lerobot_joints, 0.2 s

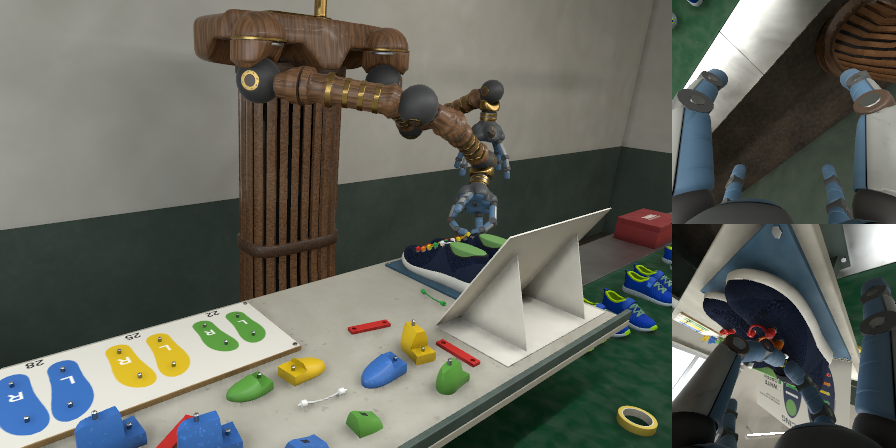R joints -36 87 -119 66 84 -107 86, 502 245 94, 37 -63 -68, 92 34 18, 5, tips 0 -11 163, 131 0 169, 1 13 163, -130 0 169. L joints -56 -66 102 136 80 -115 97, 267 605 220, 0 0 -100, 0 -100 0, 195, tips 0 110 179, 110 0 179, 0 -110 179, -110 0 179. Torso joints 496. Base. Camera 1336 -947 557, -74 60 -31, 62 79 4
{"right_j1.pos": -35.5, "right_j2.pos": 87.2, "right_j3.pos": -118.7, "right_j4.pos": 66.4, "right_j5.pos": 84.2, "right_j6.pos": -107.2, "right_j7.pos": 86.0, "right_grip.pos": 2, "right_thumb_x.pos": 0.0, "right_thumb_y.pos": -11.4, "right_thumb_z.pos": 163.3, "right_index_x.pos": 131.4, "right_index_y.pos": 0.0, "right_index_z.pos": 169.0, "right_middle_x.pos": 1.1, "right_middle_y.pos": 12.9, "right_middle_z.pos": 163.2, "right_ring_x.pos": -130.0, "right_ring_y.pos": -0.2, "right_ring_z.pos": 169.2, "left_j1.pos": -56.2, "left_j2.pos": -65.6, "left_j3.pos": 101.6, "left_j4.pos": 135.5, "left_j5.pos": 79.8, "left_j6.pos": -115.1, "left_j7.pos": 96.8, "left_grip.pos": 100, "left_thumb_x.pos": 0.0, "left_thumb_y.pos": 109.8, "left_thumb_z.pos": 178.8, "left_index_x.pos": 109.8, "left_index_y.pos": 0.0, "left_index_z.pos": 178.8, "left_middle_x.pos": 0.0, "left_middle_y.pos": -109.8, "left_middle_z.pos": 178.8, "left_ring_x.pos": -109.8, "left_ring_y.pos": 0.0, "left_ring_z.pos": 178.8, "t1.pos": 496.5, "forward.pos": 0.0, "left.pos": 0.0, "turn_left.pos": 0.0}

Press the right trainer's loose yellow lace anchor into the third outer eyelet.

{"right_j1.pos": -35.6, "right_j2.pos": 87.1, "right_j3.pos": -118.7, "right_j4.pos": 66.2, "right_j5.pos": 84.2, "right_j6.pos": -107.2, "right_j7.pos": 85.9, "right_grip.pos": 0, "right_thumb_x.pos": 0.0, "right_thumb_y.pos": -4.8, "right_thumb_z.pos": 158.2, "right_index_x.pos": 125.4, "right_index_y.pos": 0.0, "right_index_z.pos": 173.0, "right_middle_x.pos": 2.0, "right_middle_y.pos": 2.8, "right_middle_z.pos": 156.0, "right_ring_x.pos": -122.1, "right_ring_y.pos": -0.2, "right_ring_z.pos": 174.2, "left_j1.pos": -56.2, "left_j2.pos": -65.6, "left_j3.pos": 101.6, "left_j4.pos": 135.5, "left_j5.pos": 79.8, "left_j6.pos": -115.1, "left_j7.pos": 96.9, "left_grip.pos": 100, "left_thumb_x.pos": 0.0, "left_thumb_y.pos": 109.8, "left_thumb_z.pos": 178.8, "left_index_x.pos": 109.9, "left_index_y.pos": 0.0, "left_index_z.pos": 178.8, "left_middle_x.pos": 0.0, "left_middle_y.pos": -109.8, "left_middle_z.pos": 178.8, "left_ring_x.pos": -109.8, "left_ring_y.pos": 0.0, "left_ring_z.pos": 178.8, "t1.pos": 496.4, "forward.pos": 0.0, "left.pos": 0.0, "turn_left.pos": 0.0}
